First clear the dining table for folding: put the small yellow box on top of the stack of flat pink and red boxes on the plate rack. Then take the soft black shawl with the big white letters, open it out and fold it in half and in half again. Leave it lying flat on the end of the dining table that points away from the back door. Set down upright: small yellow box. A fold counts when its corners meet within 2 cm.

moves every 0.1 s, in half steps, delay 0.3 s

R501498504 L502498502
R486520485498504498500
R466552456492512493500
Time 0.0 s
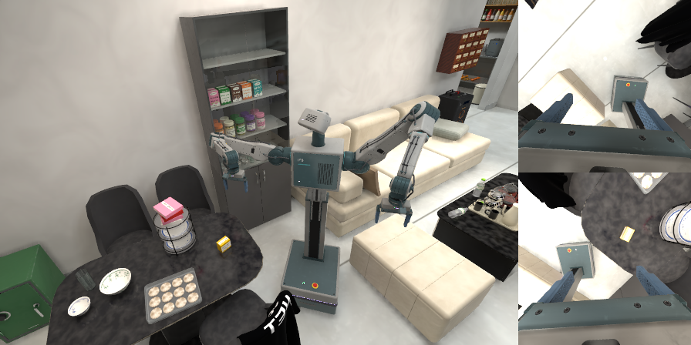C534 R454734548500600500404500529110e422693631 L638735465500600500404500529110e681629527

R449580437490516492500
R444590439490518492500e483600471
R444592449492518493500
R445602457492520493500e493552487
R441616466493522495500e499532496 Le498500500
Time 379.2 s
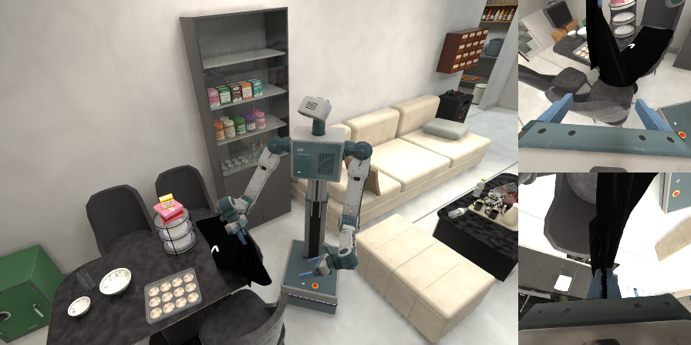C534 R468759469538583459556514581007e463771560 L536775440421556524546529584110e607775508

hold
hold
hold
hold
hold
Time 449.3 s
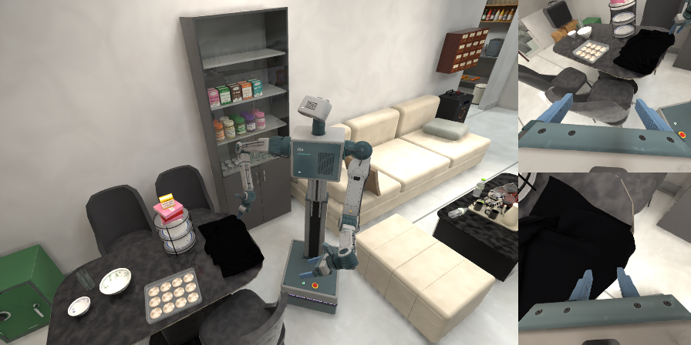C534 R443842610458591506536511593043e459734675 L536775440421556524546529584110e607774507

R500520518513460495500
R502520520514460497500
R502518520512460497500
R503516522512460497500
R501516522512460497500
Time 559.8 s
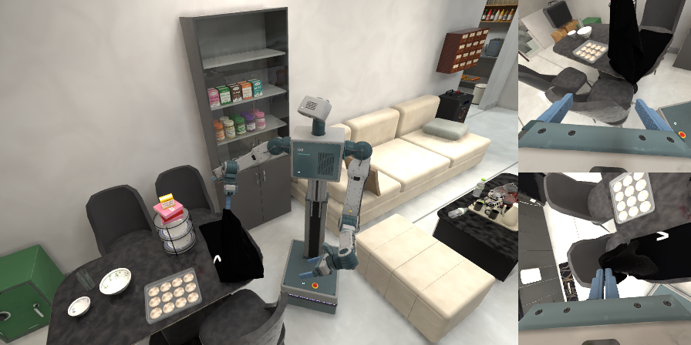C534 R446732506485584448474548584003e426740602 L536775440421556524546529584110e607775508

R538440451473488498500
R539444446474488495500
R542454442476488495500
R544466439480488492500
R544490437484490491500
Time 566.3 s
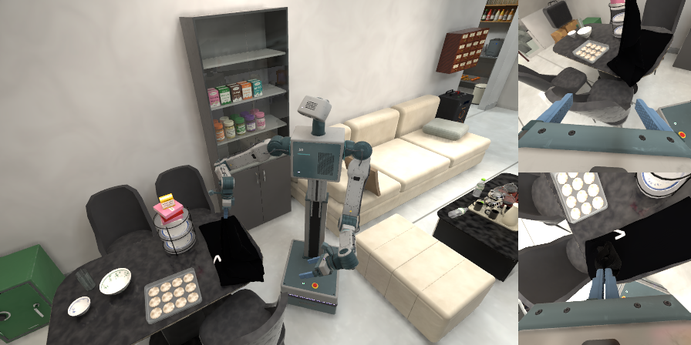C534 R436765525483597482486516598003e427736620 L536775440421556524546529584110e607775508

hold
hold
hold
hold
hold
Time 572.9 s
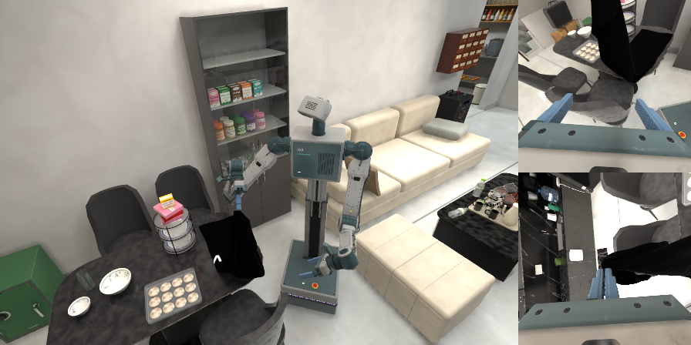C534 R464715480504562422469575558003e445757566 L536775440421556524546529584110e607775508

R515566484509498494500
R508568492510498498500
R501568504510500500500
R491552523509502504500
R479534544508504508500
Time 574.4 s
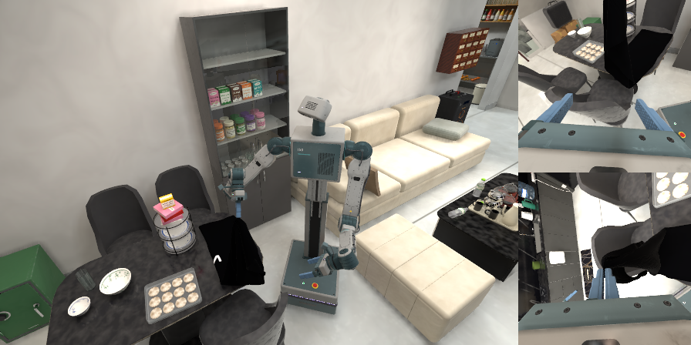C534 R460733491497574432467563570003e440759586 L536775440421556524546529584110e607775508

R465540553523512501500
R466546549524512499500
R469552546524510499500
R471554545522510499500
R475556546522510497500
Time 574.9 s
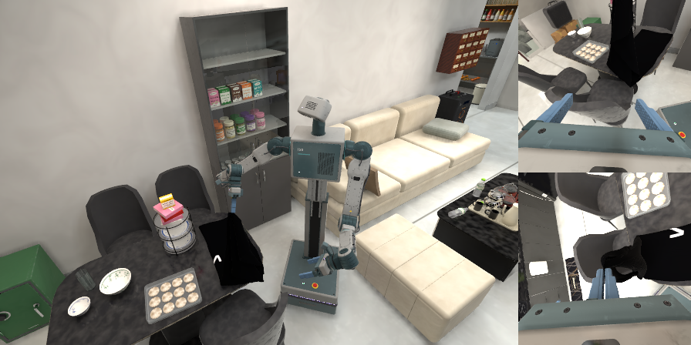C534 R452737503488581443470552580003e430746602 L536775440421556524546529584110e607775508

R475554546522510497500
R475554546522508497500
R473552547522508497500
R472550549524510497500
R468546550522510499500
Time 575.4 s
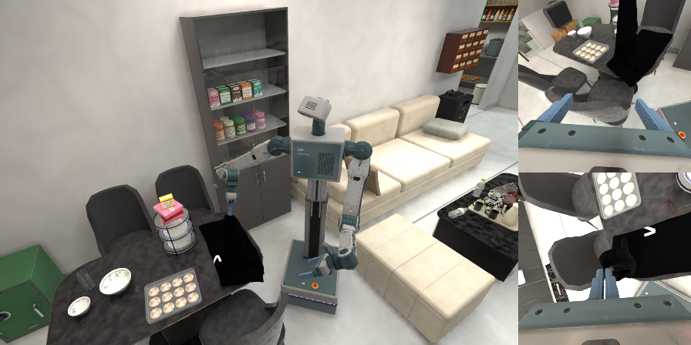C534 R444751514485590460478537590003e427739614 L536775440421556524546529584110e607775508

R465540553523510503500
R459534556524512505500
R453526557524512507500
R449518556524514507500
R445512557524514509500
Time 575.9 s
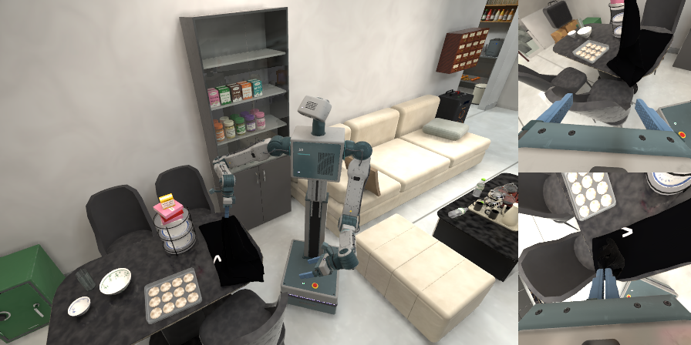C534 R438761523485596475484523596003e425731622 L536775440421556524546529584110e607775508

R448506554523514511500
R464500541516510509500
hold
hold
hold
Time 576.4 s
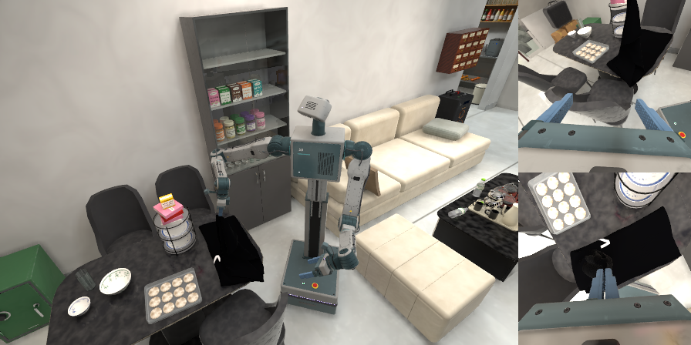C534 R426767535478597496494503600003e422719626 L536775440421556524546529584110e607775508

hold
hold
hold
hold
hold
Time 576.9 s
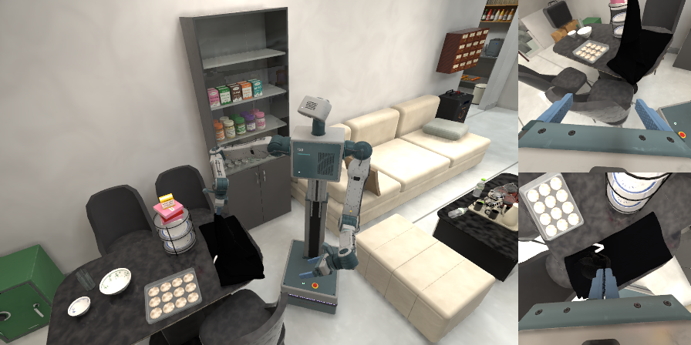C534 R423767537476597500496499600003e421716627 L536775440421556524546529584110e607775508

hold
hold
hold
hold
hold
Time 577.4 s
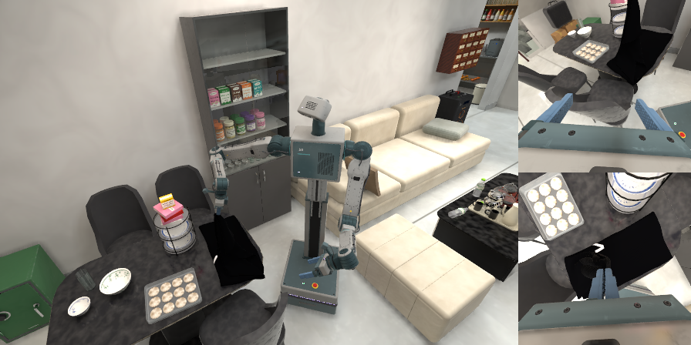C534 R423767537476597499496500600003e421716627 L536775440421556524546529584110e607775508

hold
hold
hold
hold
hold
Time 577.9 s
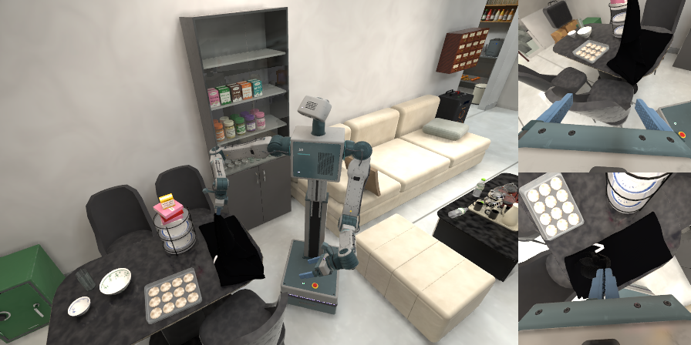C534 R423767537476597499496500600003e421716627 L536775440421556524546529584110e607775508

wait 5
R506486509502500502500
R509476514505500503500
R514468517507500505500
R514468517507502505500
R511476514
hold
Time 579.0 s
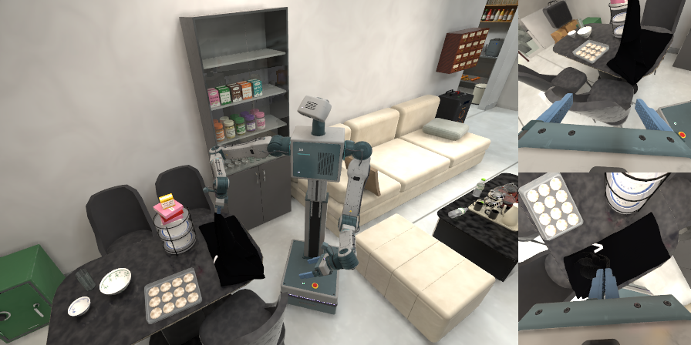C534 R424765538475597501496498600003e421715627 L536775440421556524546529584110e607775508

R502492508502500502500
R501496506
hold
hold
hold
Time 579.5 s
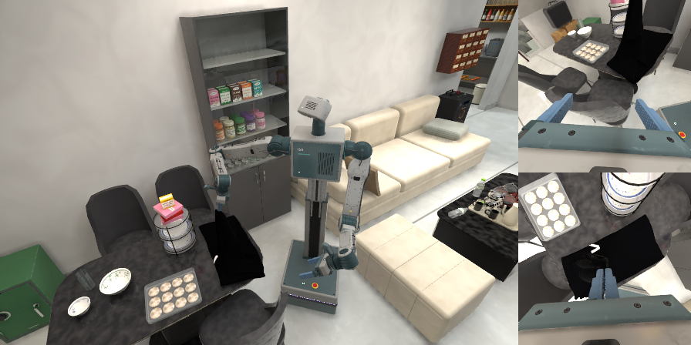C534 R425762540473596504497495600003e421714626 L536775440421556524546529584110e607775508

hold
hold
hold
hold
hold
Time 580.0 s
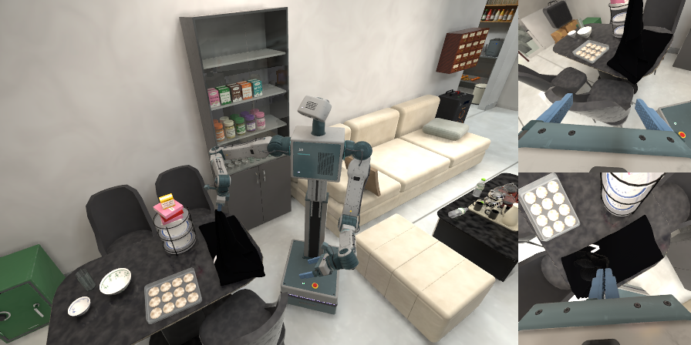C534 R425762540473596504497495600003e421716626 L536775440421556524546529584110e607775508

hold
hold
hold
hold
hold
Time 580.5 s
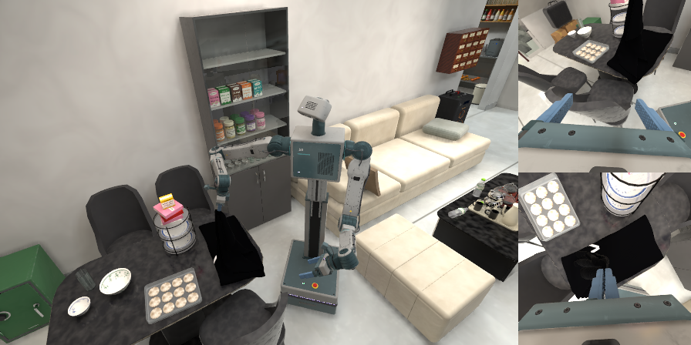C534 R425762540473596504497495600003e421716626 L536775440421556524546529584110e607775508

R497518515504502499500
R491540526508504498500
R487556536510506500500
R486558538510508500500
R486556540510508500500
R487556542510508500500
R487556544511506502500
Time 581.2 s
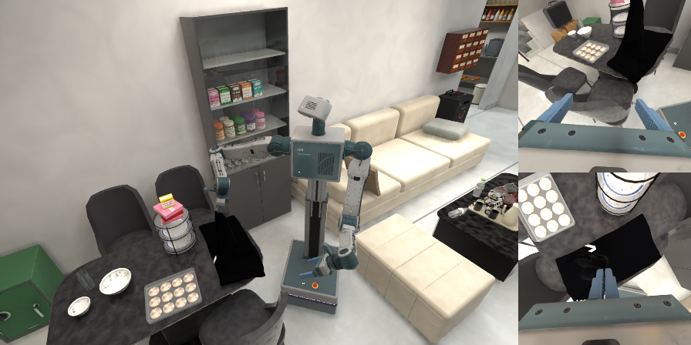C534 R424768543474596508498491600003e421714628 L536775440421556524546529584110e607775508

R487556544511506502500
R487554544510506500500
R485552544508506500500
R486552546508504500500
R486552546506504501500
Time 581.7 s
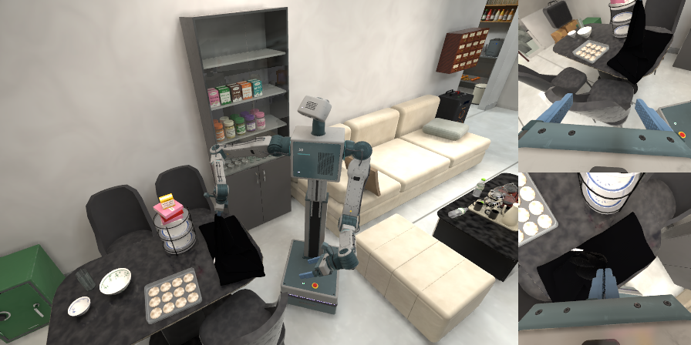C534 R421780550474595516503485599003e422715631 L536775440421556524546529584110e607775508

R486552546506504501500
R485552544504506499500
R485552544504506499500
R484550547
R484550547502504502500
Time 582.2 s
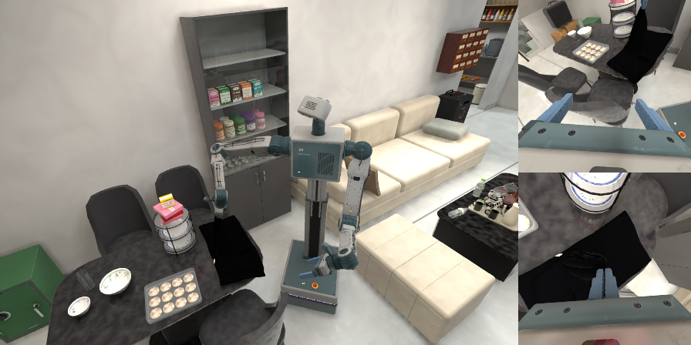C534 R417793559475594522507479597003e423714633 L536775440421556524546529584110e607775508

R481550545502504500500
R483552545
R481550545500504500500
R481550545498504500500
R481550545498504500500
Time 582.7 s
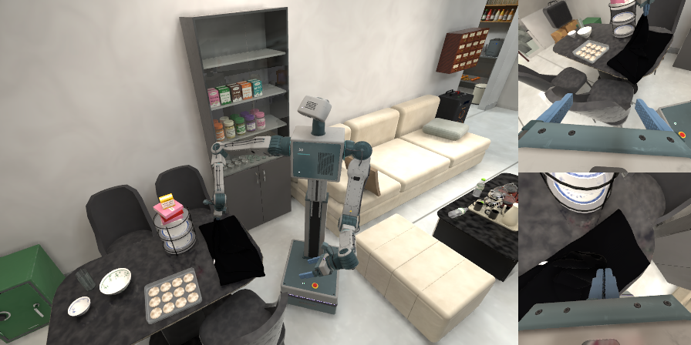C534 R413806568476594525510476597003e424714636 L536775440421556524546529584110e607775508

R481550545496504501500
R481550545496504501500
R481550543496504501500
R483550545496504501500
R483550545494502501500
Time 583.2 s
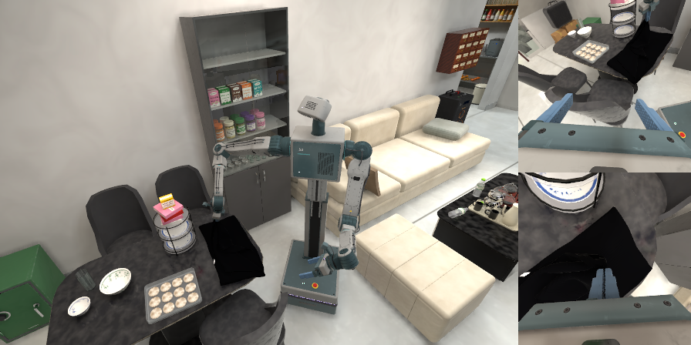C534 R408819578478594525513477597003e426717640 L536775440421556524546529584110e607775508

R486548546495502503500
R486548548
R488544546496502501500
R491530533
hold
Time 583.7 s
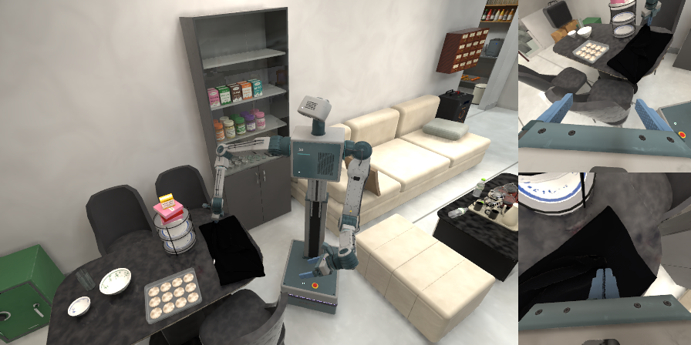C534 R403831588478595522515481597003e430722645 L536775440421556524546529584110e607775508

R501500506
hold
hold
hold
hold
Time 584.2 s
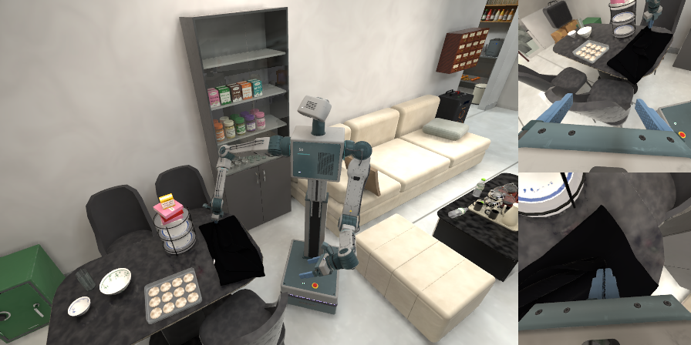C534 R401837594478595521515483597003e433726649 L536775440421556524546529584110e607774507

R502496502
R502496500
hold
hold
hold
R487492497497496503500
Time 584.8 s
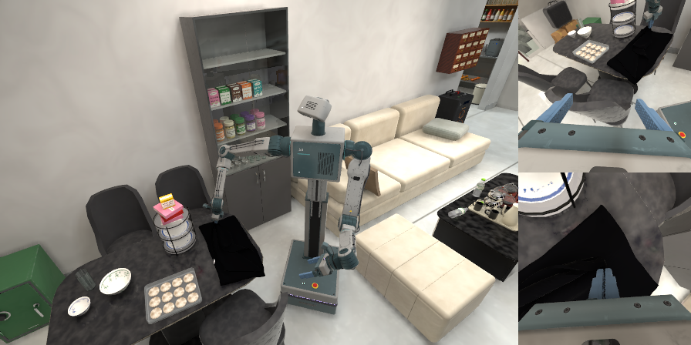C534 R401837594478595521515483597003e433726649 L536775440421556524546529584110e607775508

R472486494495492505500
R461484490493488506500
R457484491493486506500
R457488491491486506500
R456492493491486506500
R459500499491488506500
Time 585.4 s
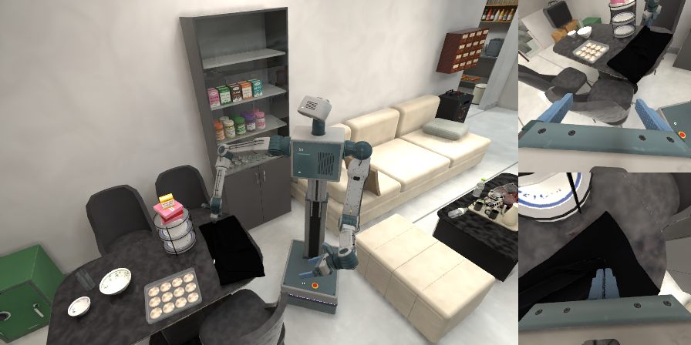C534 R397836592475595518512485598003e431723647 L536775440421556524546529584110e607775508

R460508505492490508500
R465516510492492508500
R470524513492492508500
R477528517491494506500
R483530518493494506500
